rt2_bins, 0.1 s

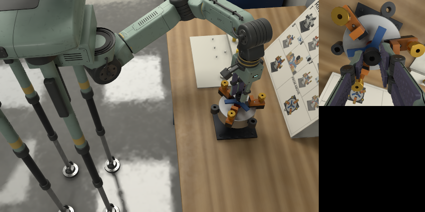R 678 -171 166, 0 0 -100, -38 93 0, 26. Base. Camera 409 -854 1009, 1 61 -79, 100 -6 -4

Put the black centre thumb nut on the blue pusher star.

0 128 128 128 128 128 86 219 128 128 128
